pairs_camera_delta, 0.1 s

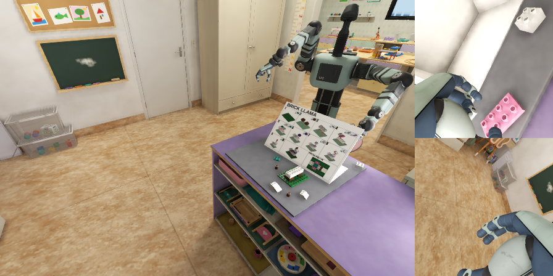R 390 -408 1366, 3 83 55, -97 -11 22, 47, tips 13 9 104, 20 69 105, 5 69 105, -8 34 55. L 769 85 1142, 3 83 55, 97 -15 17, 27, tips 13 -12 90, 13 -67 91, 5 -37 62, -8 -34 56. Base. Camera 752, -3 -84 -55

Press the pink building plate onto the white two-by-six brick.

R: position x=+0 y=+0 z=+0 grip=+1 thumb thumb_x=+0 thumb_y=+0 thumb_z=+0 index index_x=+0 index_y=+0 index_z=+0 middle middle_x=+0 middle_y=+1 middle_z=+0 ring ring_x=+0 ring_y=+0 ring_z=+0 | L: position x=+0 y=+13 z=+8 rotation rx=-0.1 ry=-0.1 rz=+0.0 grip=+1 thumb thumb_x=+0 thumb_y=+0 thumb_z=+0 index index_x=+0 index_y=+0 index_z=+0 middle middle_x=+0 middle_y=+0 middle_z=+0 ring ring_x=+0 ring_y=+0 ring_z=+0 | base forward=+0 left=+0 turn_left=+0.0
